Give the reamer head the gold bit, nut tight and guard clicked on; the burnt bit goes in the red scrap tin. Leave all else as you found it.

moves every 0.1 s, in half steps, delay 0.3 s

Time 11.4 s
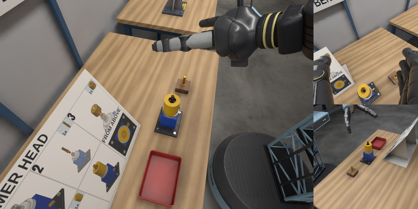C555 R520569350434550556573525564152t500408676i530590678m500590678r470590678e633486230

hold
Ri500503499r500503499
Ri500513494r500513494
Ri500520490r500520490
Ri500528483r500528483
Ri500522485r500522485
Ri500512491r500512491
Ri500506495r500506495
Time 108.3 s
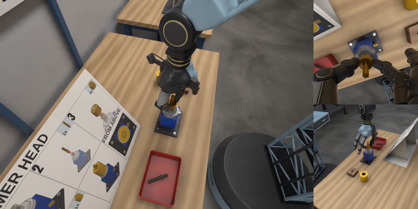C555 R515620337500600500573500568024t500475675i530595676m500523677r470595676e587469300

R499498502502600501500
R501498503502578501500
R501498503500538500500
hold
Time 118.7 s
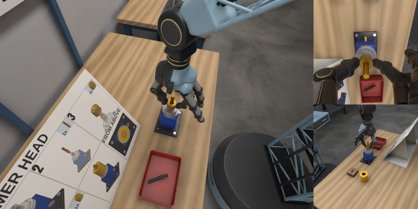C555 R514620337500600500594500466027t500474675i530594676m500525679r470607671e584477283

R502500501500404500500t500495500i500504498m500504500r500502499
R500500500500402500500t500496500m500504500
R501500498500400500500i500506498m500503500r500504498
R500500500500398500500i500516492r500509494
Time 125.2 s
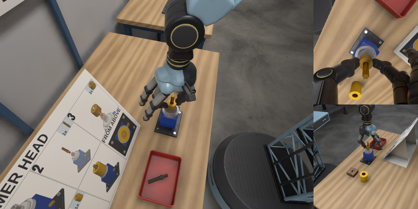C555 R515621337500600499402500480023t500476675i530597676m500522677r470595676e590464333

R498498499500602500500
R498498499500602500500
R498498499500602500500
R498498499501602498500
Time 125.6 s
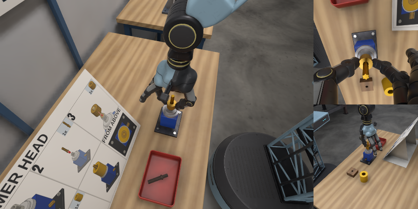C555 R515621337500600500415500552023t500476675i530597676m500522677r470595676e589464324

R497498501501602498500
R497498501500604500500
R499498502502604501500
R499498502500600500500
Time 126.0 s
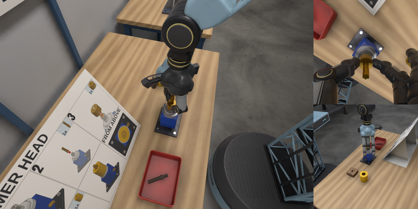C555 R515621337500600500473500596023t500476675i530597676m500522678r470595676e588465314

R497498501500578500500
R499498502500552500500
R499498502500538500500
R499498502500534500500
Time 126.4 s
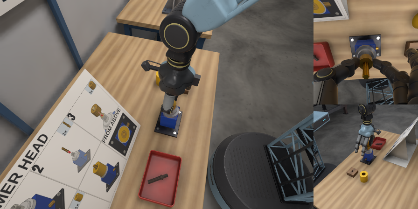C555 R515621337500600500546500589023t500476675i530597676m500522678r470595676e587468304

R499498502500534500500
R499498502502536501500
R499498502502536501500
R498498504500536500500
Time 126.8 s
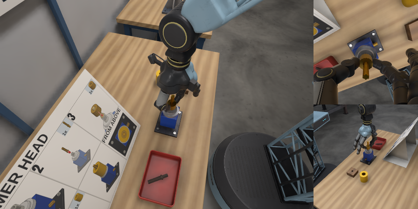C555 R515621337500600500573500568023t500476675i530597676m500522678r470595676e586469299

R498498504500536500500
R499498502500536500500
R499498502500536500500
R498498504500536500500
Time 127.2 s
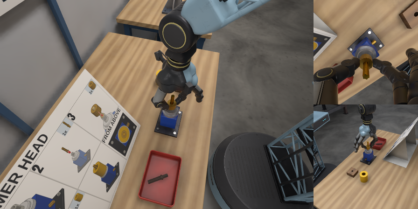C555 R515621337500600500588500547023t500476675i530597676m500522678r470595676e586471295

R498496504500536500500
R499496502500534500500
R501498503499528502500
R501498503499520502500
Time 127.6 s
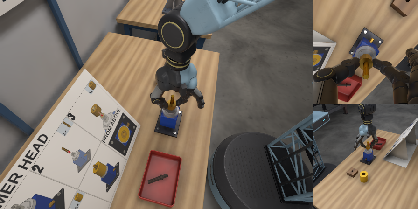C555 R515621337501600500598500522023t500476675i530597676m500522678r470595676e585472291

R500500500500498500500
hold
hold
hold
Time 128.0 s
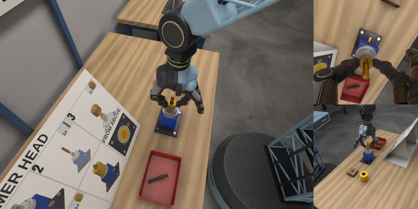C555 R515621337500600500600500503023t500476675i530597676m500522678r470595676e585473289

hold
Rt500523490i500499500m500464483
Rt500509497m500485495
Rt500499500i500501500m500500501
Ri500501500m500501500
Rt500499500
R500496500m500500499
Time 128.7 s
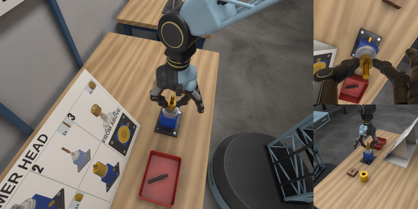C555 R515621337500600500600500507024t500476675i530596676m500523678r470595676e585473289

R502476501t500498500m500501500
R502452501t500493500i500508496m500506500r500508496
R500422500t500488500i500515491m500511499r500517491
R498408504502496501500t500487500i500516490m500512499r500517491
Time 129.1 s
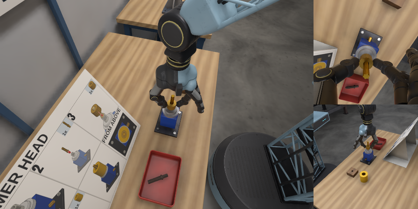C555 R514620337500600500600500507028t500474675i530597676m500525678r470595676e585473289

R497434529514482503500t500487500i500514491m500511500r500516489
R494478556526466506500t500488500i500513490m500511500r500514489
R490522578535454510500t500490500i500510491m500509500r500511491
R490546589539446511500i500507494m500506500
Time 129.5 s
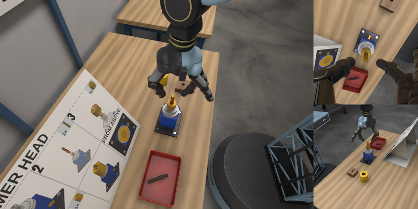C555 R515604338499600501600501509050t500463676i530611667m500536678r470611668e593467290

R494554590536444512500r500504497
R495552587531448513500i500502498
R497544572523458512500
R498532553513470510500
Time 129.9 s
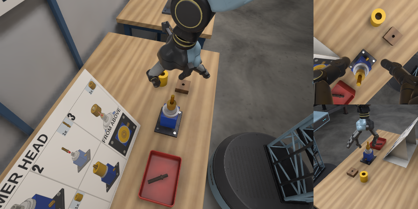C555 R512609355488597522591501542070t500452676i530623658m500546678r470623658e594466289

R497524540510476508500
R498522536508478507500i500501500
R499522534508478507500
R498520536506480507500
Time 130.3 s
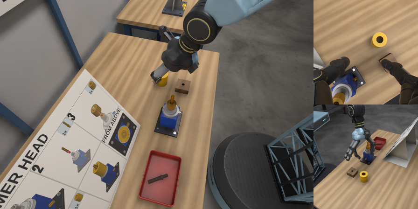C555 R511617368474592530575500566072t500451676i530624657m500546678r470625657e589466300

R499518534504482506500
R498518532503482508500
R499516528503482508500
R499516528503484508500
